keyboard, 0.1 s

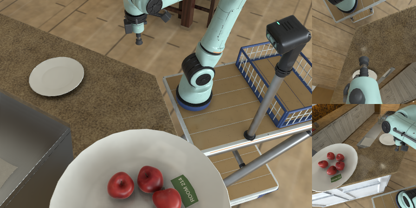R -54 617 737, 3 100 1, 16 1 -99, 40. Camera 817, 0 79 61, 100 0 0

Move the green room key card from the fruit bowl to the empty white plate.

> d6 f2 s22 e3 l1
